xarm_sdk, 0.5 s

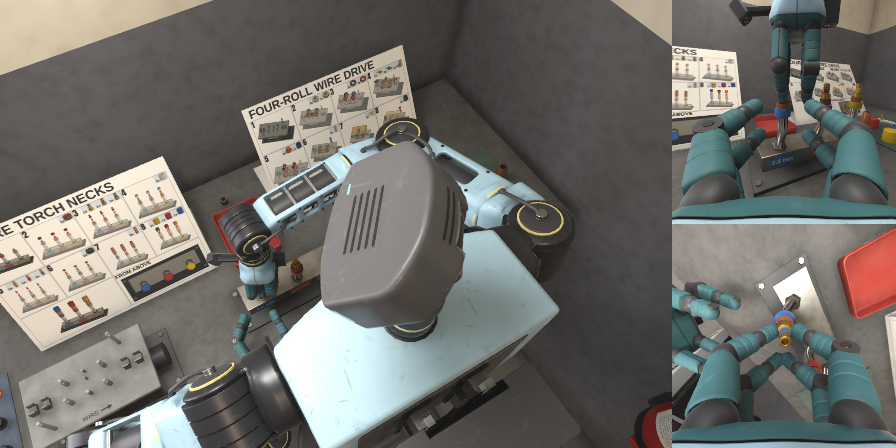R 346 110 145, 0 0 -100, 88 -48 0, 10, tips 18 -12 129, 19 14 131, -19 3 131, -19 -7 130. L 290 151 120, 90 -38 22, -39 -92 0, 42, tips 19 29 131, 19 -30 132, -19 -29 131, -19 29 131. Base. Camera -88 165 1079, 45 -23 -86, -49 -87 -2
right.set_servo_cartesian([345.8, 109.6, 144.9, 179.9, 0.1, 61.3])
right.set_gripper_position(78)
right.move_thumb(18.2, -12.2, 129.4)
right.move_index(18.6, 14.3, 130.5)
right.move_middle(-18.6, 3.0, 130.6)
right.move_ring(-18.6, -6.8, 130.2)
left.set_servo_cartesian([290.4, 151.0, 119.7, 0.4, -77.3, 156.7])
left.set_gripper_position(321)
left.move_thumb(18.6, 28.8, 131.1)
left.move_index(18.6, -29.6, 131.5)
left.move_middle(-18.6, -28.6, 131.4)
left.move_ring(-18.6, 28.9, 131.1)
base.move(0.0, 0.0, 0.0)

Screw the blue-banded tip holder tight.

right.set_servo_cartesian([337.3, 121.1, 146.4, 180.0, 0.0, 22.0])
right.set_gripper_position(0)
right.move_thumb(18.4, 5.3, 121.4)
right.move_index(18.6, -15.8, 113.4)
right.move_middle(-18.6, -26.0, 110.5)
right.move_ring(-18.6, 20.3, 112.2)
left.set_servo_cartesian([290.0, 151.4, 119.6, 0.2, -77.4, 156.9])
left.set_gripper_position(319)
left.move_index(18.6, -29.2, 131.5)
left.move_middle(-18.6, -28.4, 131.1)
left.move_ring(-18.6, 29.2, 131.1)
base.move(0.0, -0.1, 0.0)
